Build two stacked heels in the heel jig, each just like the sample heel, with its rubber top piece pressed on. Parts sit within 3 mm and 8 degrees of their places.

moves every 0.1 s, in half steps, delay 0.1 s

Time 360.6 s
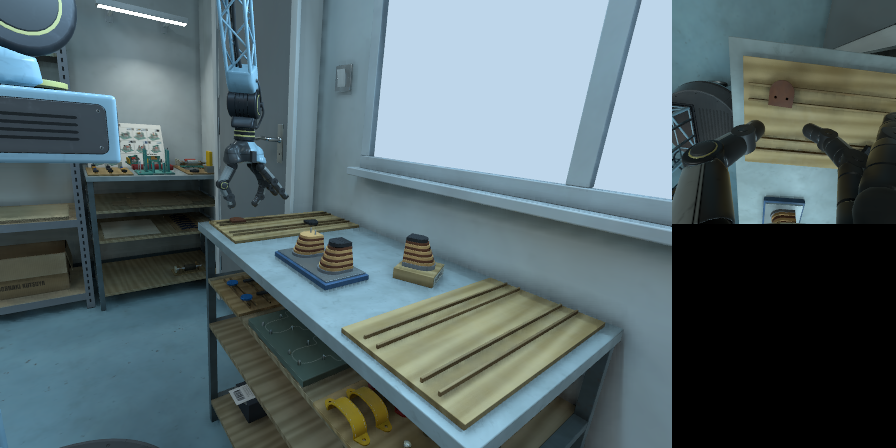C514 R432553512499600501579500561051t500462676i530625657m500536678r470625657e429383455

R479536517501508498500e476528533
R489526511e488520522
R495514505e495510511
Re497504503
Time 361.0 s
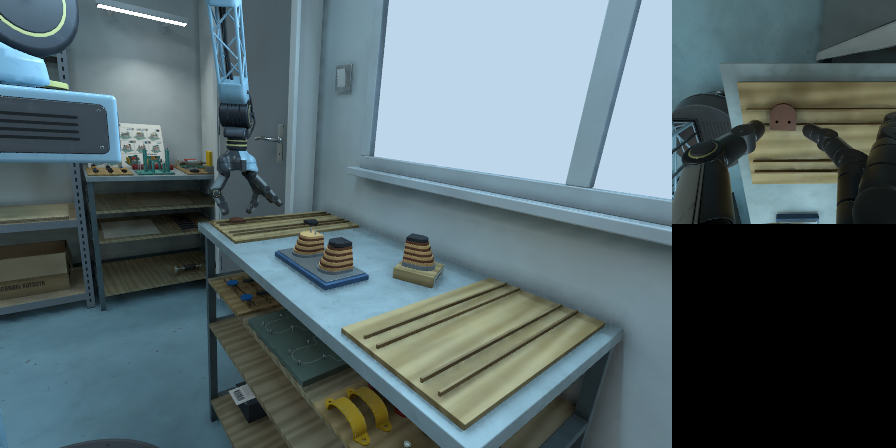C514 R427560517501600501584499555051t500462676i530625657m500536678r470625657e424389462

hold
hold
hold
R500502500
R500504500
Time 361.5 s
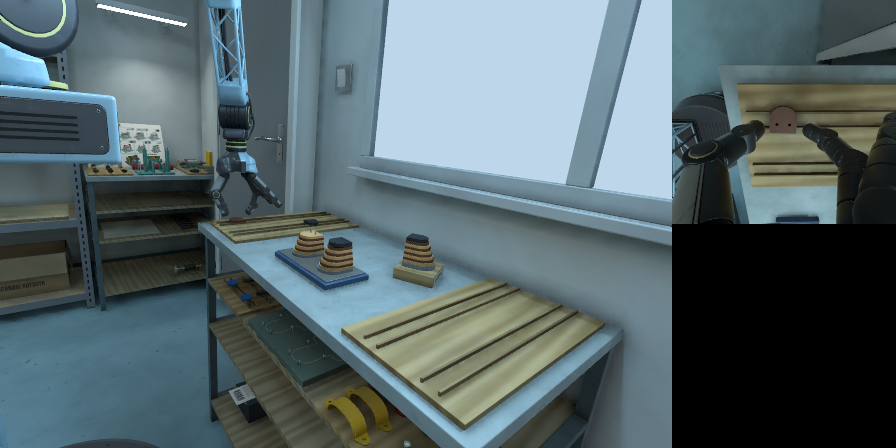C514 R427561517501600501584498555051t500462676i530625657m500536678r470625657e424389463

R501508498
R501510498
R500510500
R500512500
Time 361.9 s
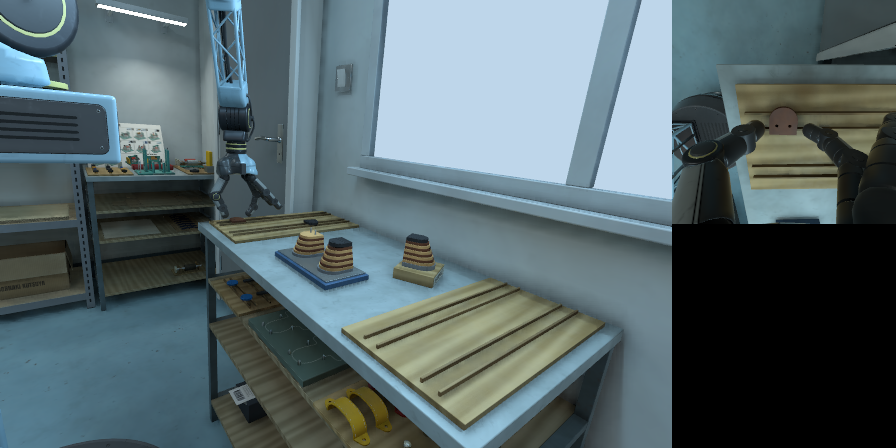C514 R427563517501600501584498555051t500462676i530625657m500536678r470625657e424390464

R500512500
R501510498
R501508498
R501508498
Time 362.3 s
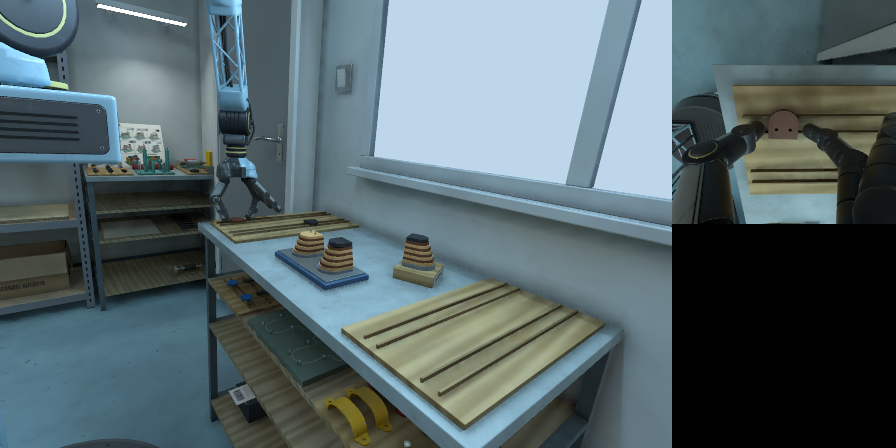C514 R427565517501600501584498555051t500462676i530625657m500536678r470625657e424392465

R502506499
hold
hold
hold
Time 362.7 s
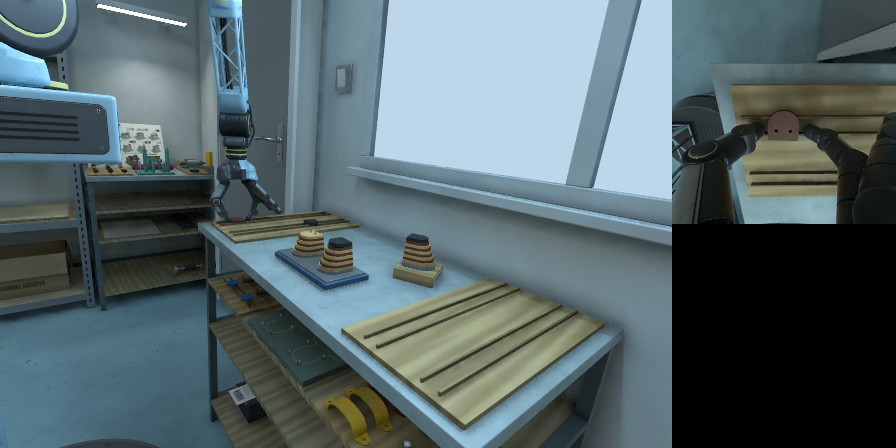C514 R427566517501600501584498555051t500462676i530625657m500536678r470625657e424393466

Rt500501500m500498500
Rt500504500m500495500
hold
Rt500504500m500495500
Rt500504500m500495500
Rt500504500m500495500
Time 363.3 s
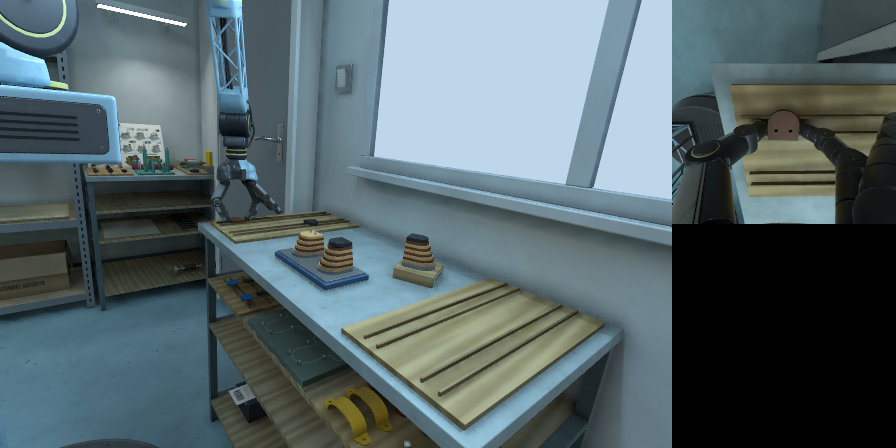C514 R427566517501600501584498555043t500465676i530625657m500531678r470625657e424393466

Rt500500501m500499500
Rt500502499i500499501m500495498r500499501
Rt500506498i500495504m500490497r500495504
Rt500507498i500491508r500492506
Rm500490498r500493506
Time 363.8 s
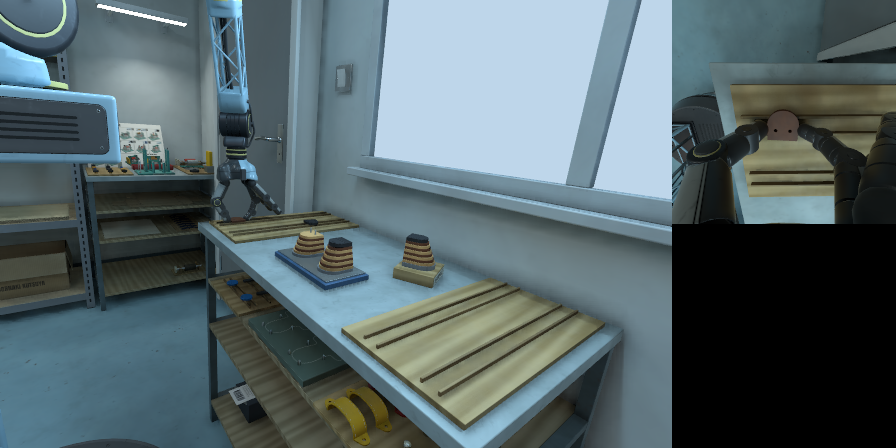C514 R427566517501600501584498555039t500467676i530621660m500529678r470622660e424393466

R500498500i500492506r500492506
R500490500i500492506r500492506
R501480498500498500500i500492506r500492506
R507468491500494500500i500492505r500492505
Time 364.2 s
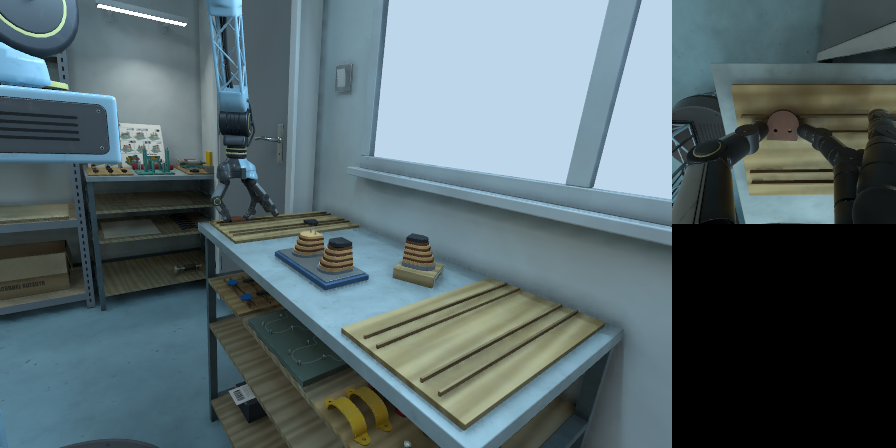C514 R427565517501600501583498555038t500467676i530612667m500528678r470612667e424393465

R517458484500488500500i500496502r500492505
R533458470499480502500
R547460457499472502500i500496502r500494503
R553462450500466500500i500494503
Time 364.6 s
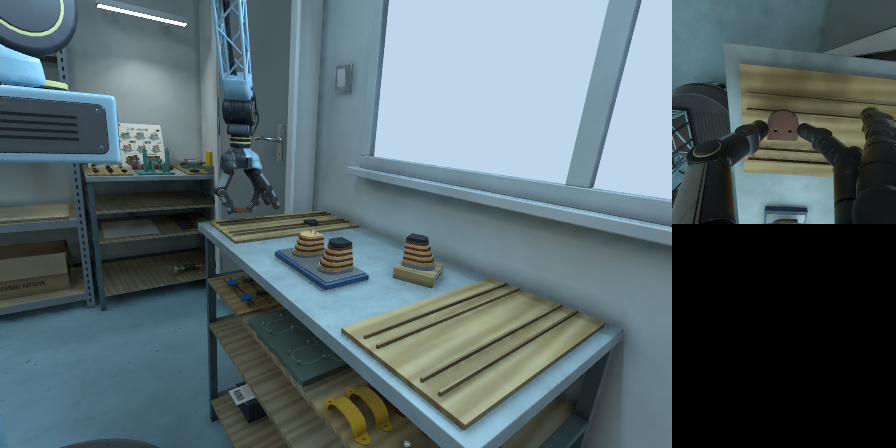C514 R432557512501600501576498565038t500467676i530606671m500528678r470604672e428386458

R551462450500464500500i500493504r500496502
R549470449498464499500i500495503r500496502
R549478451498464499500i500495502r500496502
R545482456499464502500
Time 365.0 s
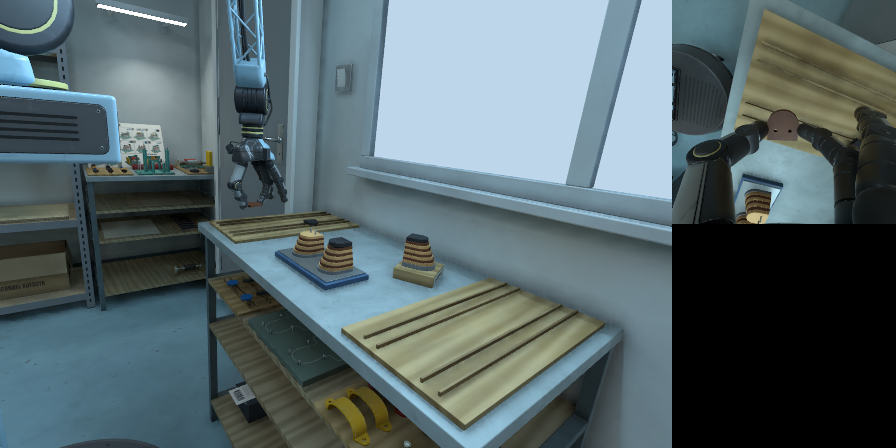C514 R443549501501600502556498583038t500467676i530599675m500528678r470599675e438379446

R543486456498464501500
R547490459498464499500i500498501r500498500
R544494460500466500500
R545496458500466500500
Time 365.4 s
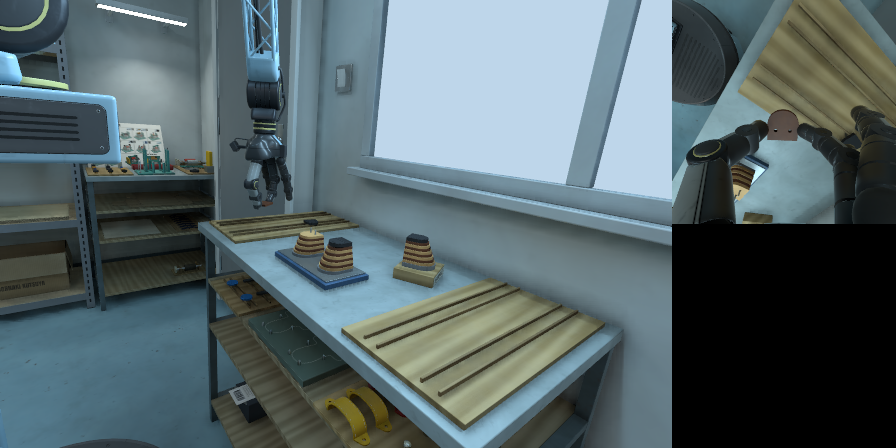C514 R453547492500600501530499595038t500467676i530595676m500528678r470595676e447376436

R545496458500464500500
R540494461498464501500
R538494459498466501500
R540496459500466500500
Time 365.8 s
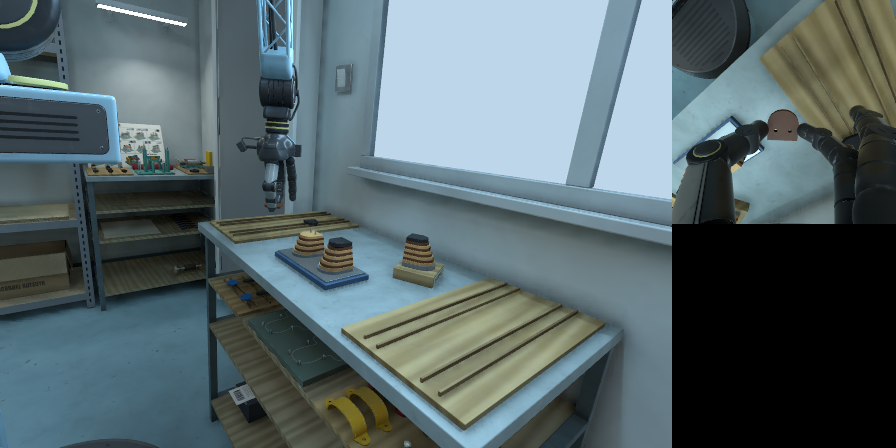C514 R462545483500600501503499600038t500467676i530594677m500528678r470595676e456375427

R541496457500464500500
R543496456500464500500e542502445
R545496450500464500500
R553498444500466500500
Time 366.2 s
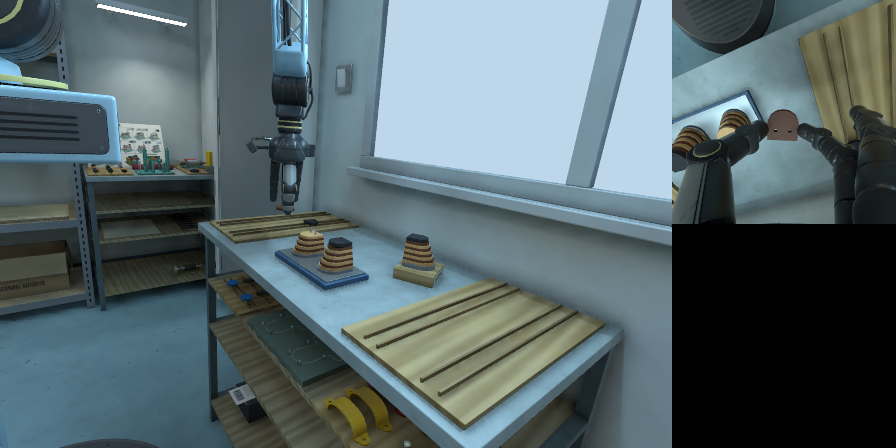C514 R472545473499600501476499597038t500467676i530594677m500528678r470595676e465375416

R558498439500466500500
R559500437500464500500
R556506439500466500500
R542516453500476500500
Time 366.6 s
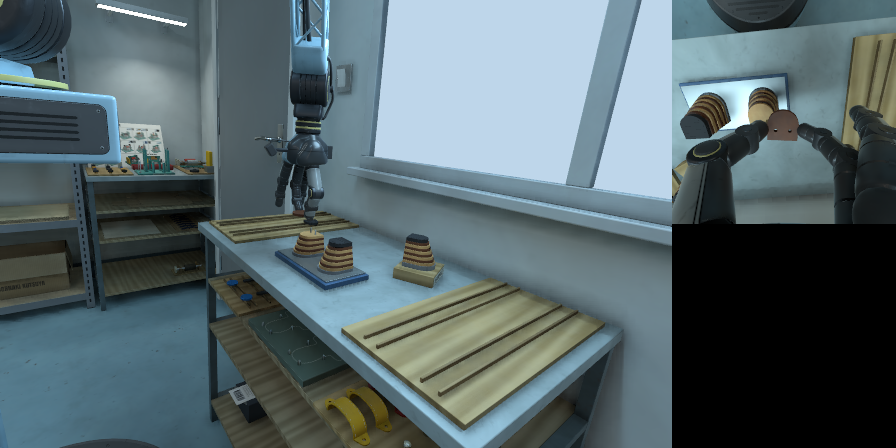C514 R484544460499600501450499587038t500467676i530594677m500528678r470595676e473376402

R525526470500486500500
R512524487498492499500
R505516495
R501508498
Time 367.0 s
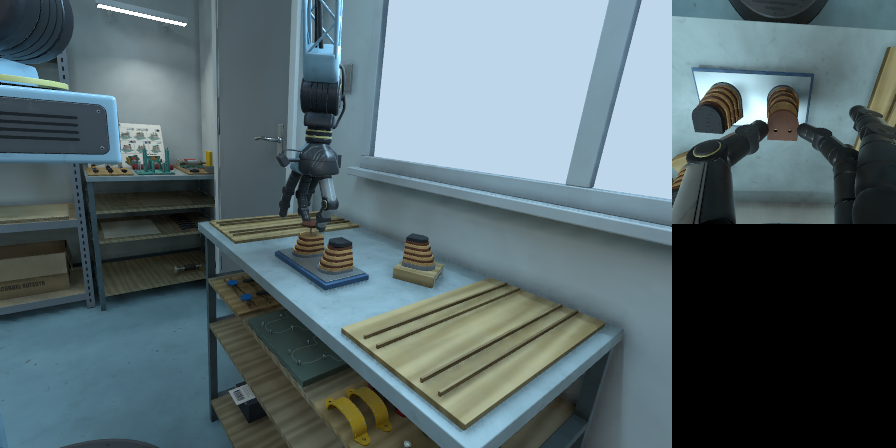C514 R489549454499600501441499581038t500467676i530594677m500528678r470595676e479380397

hold
hold
hold
R499502502501498498500
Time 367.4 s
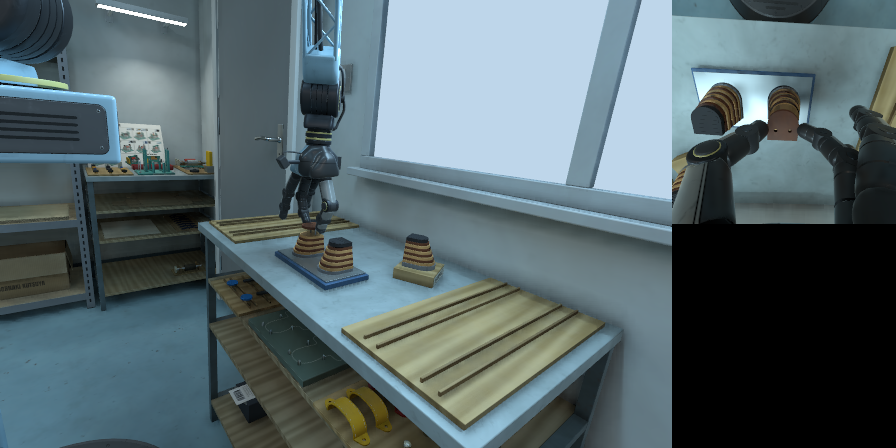C514 R489550454499600500441499581038t500467676i530594677m500528678r470595676e479380398

R501504504
R499504504
R499504502501500498500
hold
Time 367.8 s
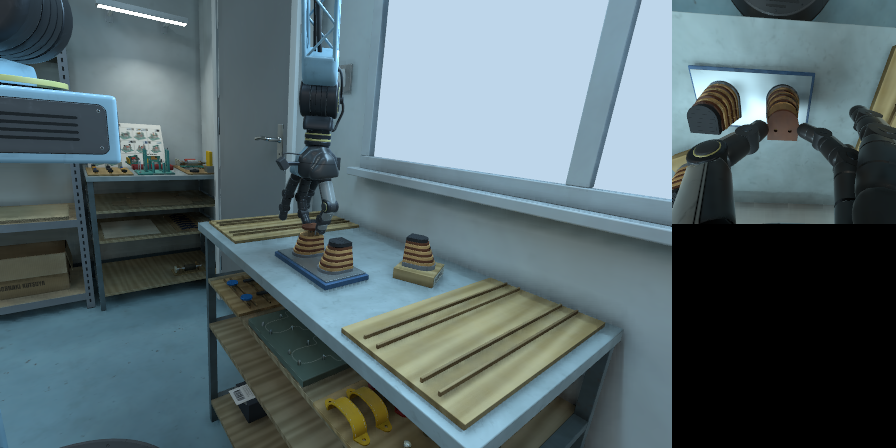C514 R489551455500600501441499580038t500467676i530594677m500528678r470595676e479380399

hold
R500500500
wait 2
R501500498
R501500496
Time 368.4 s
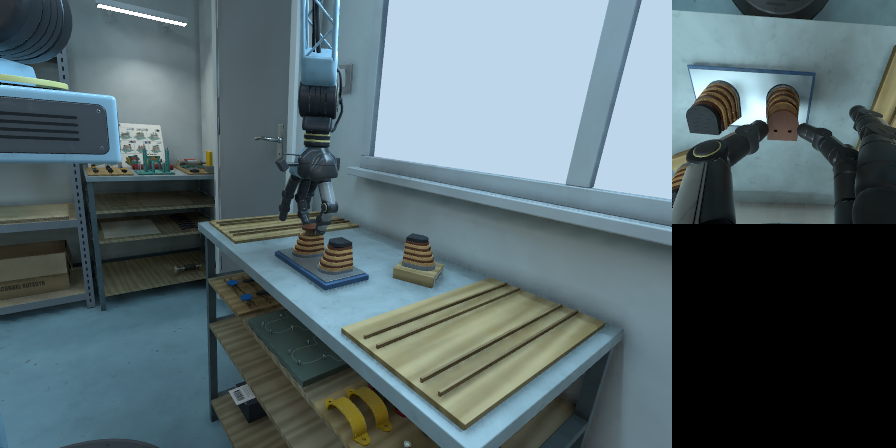C514 R489551455501600501441500580038t500467676i530594677m500528678r470595676e478380400

hold
R500502500
R500504500
R500504500
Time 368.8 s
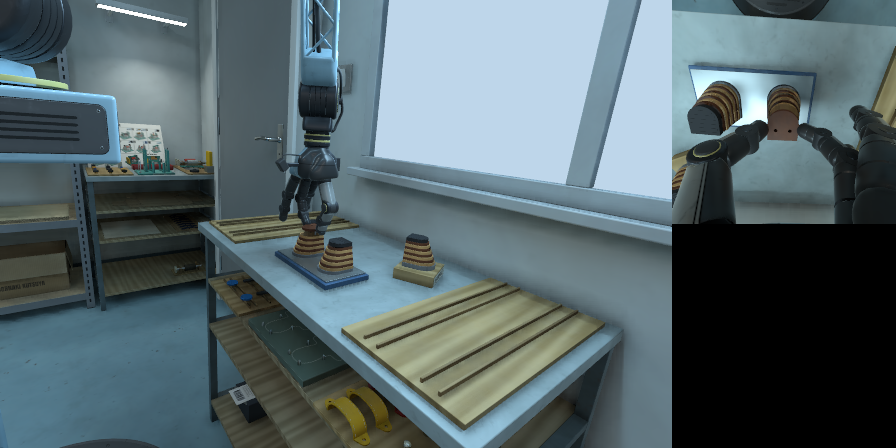C514 R489551454501600501441500580038t500467676i530594677m500528678r470595676e478380400

R500504500
R499504502
R499504502
R500506500
